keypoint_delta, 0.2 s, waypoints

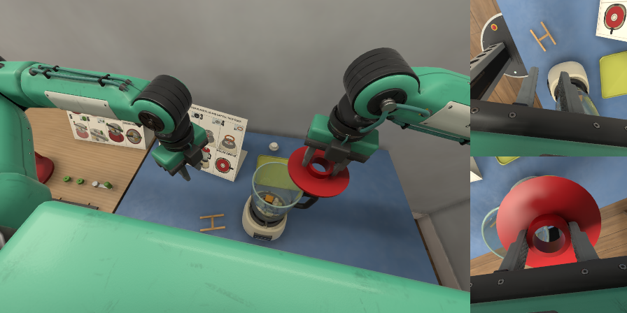R 197 356 227, 1 100 0, 91 -1 -41, 54. L -112 401 239, 1 100 0, 60 -1 80, 28. Base. Head 12 54. Camera 1568, 0 82 58, 100 0 0

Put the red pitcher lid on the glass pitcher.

R426515498507499497489500505 L499500500500500500500500500 B500501500 E501500
